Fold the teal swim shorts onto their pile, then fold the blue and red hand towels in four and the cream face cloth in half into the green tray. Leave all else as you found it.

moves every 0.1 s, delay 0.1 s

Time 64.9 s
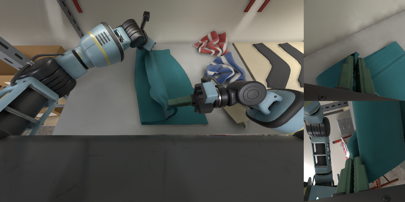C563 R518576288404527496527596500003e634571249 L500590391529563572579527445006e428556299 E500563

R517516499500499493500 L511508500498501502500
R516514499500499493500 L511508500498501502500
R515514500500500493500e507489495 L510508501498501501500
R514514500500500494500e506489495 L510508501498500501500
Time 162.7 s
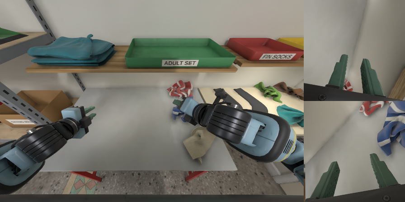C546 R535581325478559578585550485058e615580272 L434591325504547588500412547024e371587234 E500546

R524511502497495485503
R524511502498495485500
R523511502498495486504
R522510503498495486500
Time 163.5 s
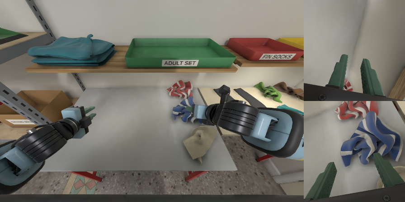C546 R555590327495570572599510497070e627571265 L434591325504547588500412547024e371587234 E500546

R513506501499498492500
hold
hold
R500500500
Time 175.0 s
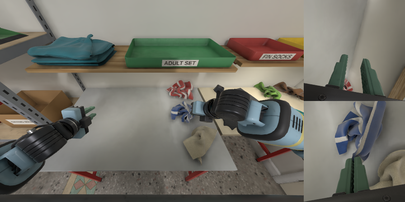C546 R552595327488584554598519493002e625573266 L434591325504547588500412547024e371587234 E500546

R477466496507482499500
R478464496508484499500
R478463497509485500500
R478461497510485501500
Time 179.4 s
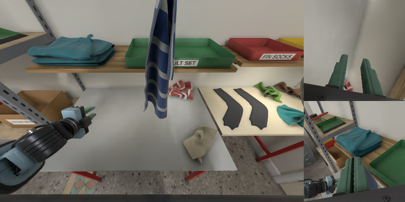C546 R513484320418526551553500585002e603532291 L434591325504547588500412548024e371587234 E500546

hold
hold
hold
hold
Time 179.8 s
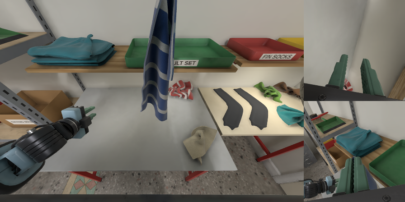C546 R513484320418526551553500585002e603532291 L434591325504547588500412548024e371587234 E500546

hold
hold
hold
hold
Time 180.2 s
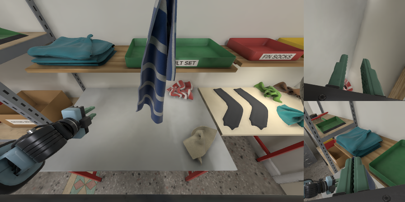C546 R513484320418526551553500585002e603532291 L434591325504547588500412548024e371587234 E500546

hold
hold
hold
hold
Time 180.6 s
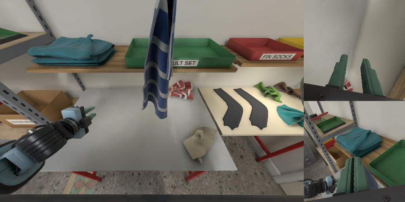C546 R513484320418526551553500585002e603532291 L434591325504547588500412548024e371587234 E500546

hold
hold
hold
hold
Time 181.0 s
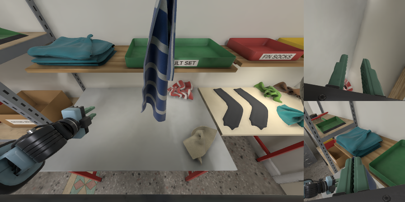C546 R513484320418526551553500585002e603532291 L434591325504547588500412548024e371587234 E500546

hold
hold
hold
hold
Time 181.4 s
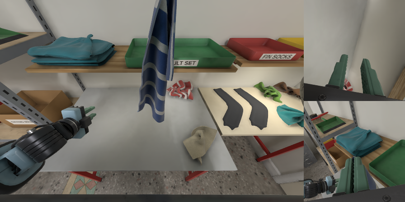C546 R513484320418526551553500585002e603532291 L434591325504547588500412548024e371587234 E500546

hold
hold
hold
hold
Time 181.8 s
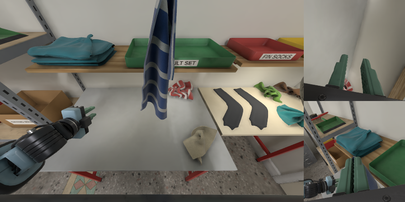C546 R513484320418526551553500585002e603532291 L434591325504547588500412548024e371587234 E500546

hold
hold
hold
hold
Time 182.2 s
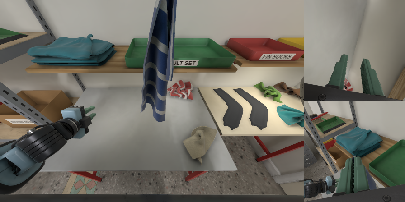C546 R513484320418526551553500585002e603532291 L434591325504547588500412548024e371587234 E500546

hold
hold
hold
hold
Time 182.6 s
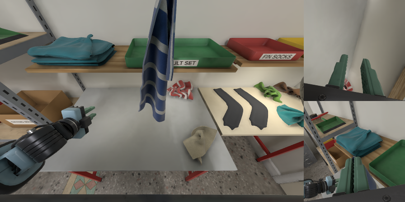C546 R513484320418526551553500585002e603532291 L434591325504547588500412548024e371587234 E500546

hold
hold
hold
hold
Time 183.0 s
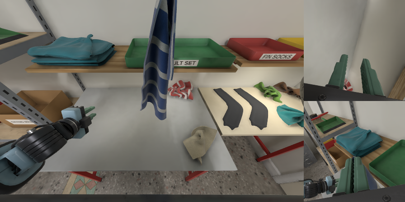C546 R513484320418526551553500585002e603532291 L434591325504547588500412548024e371587234 E500546

hold
hold
hold
hold
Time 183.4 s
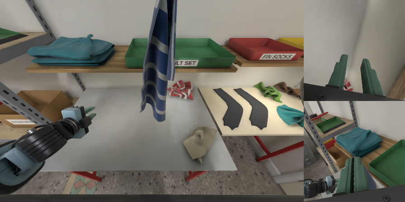C546 R513484320418526551553500585002e603532291 L434591325504547588500412548024e371587234 E500546

hold
hold
hold
hold
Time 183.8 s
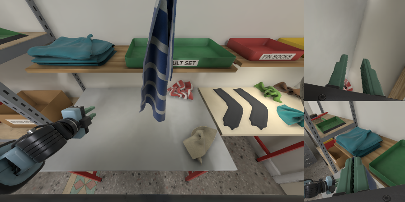C546 R513484320418526551553500585002e603532291 L434591325504547588500412548024e371587234 E500546

hold
hold
hold
hold
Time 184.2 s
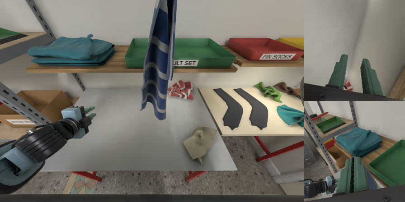C546 R513484320418526551553500585002e603532291 L434591325504547588500412548024e371587234 E500546

hold
hold
hold
hold
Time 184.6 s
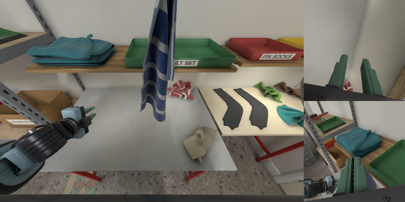C546 R513484320418526551553500585002e603532291 L434591325504547588500412548024e371587234 E500546

hold
hold
hold
hold
